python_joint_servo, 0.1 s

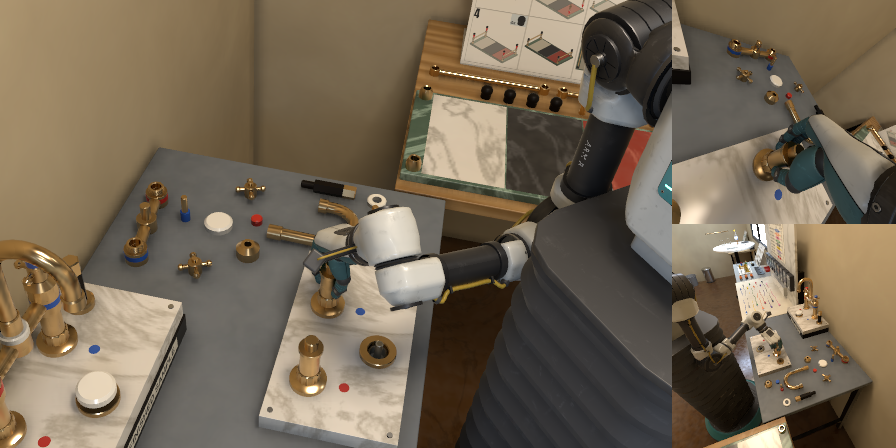R joints -11 2 112 -36 -99 84, 289 -346 85, 1 0 -100, 1 -100 0, 22, tips 15 27 124, 24 64 125, 5 64 125, -10 43 56, -22 41 51. Torso joints 453. Base. Camera 701 304 938, -39 -62 -69, -88 46 8
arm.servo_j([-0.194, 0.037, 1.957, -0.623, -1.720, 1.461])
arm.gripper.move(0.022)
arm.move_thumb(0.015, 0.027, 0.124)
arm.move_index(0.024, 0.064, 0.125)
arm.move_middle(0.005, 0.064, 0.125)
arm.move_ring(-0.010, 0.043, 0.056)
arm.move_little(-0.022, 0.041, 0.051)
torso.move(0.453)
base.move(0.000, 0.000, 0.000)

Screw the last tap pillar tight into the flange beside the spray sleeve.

arm.servo_j([-0.123, 0.031, 1.892, -0.629, -1.856, 1.616])
arm.gripper.move(0.007)
arm.move_thumb(0.017, 0.049, 0.117)
arm.move_index(0.022, 0.052, 0.121)
arm.move_middle(0.005, 0.053, 0.121)
arm.move_ring(-0.011, 0.042, 0.056)
arm.move_little(-0.021, 0.041, 0.051)
